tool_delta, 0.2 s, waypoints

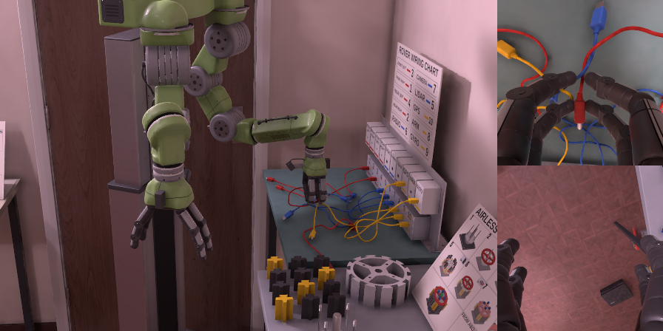R -153 622 1141, 0 100 0, 96 0 -29, 126, tips 18 -74 147, 18 74 147, -18 74 147, -18 -74 147. L 217 836 1841, 4 100 1, -17 0 98, 7, tips 18 12 146, 18 -12 146, -18 -12 147, -18 12 147. Base. Camera 918, 0 37 93, 100 -1 0

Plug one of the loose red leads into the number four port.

R500500500500500499500 L500500500500500501501t500500500i500500500m500506497r500494498 B500500500
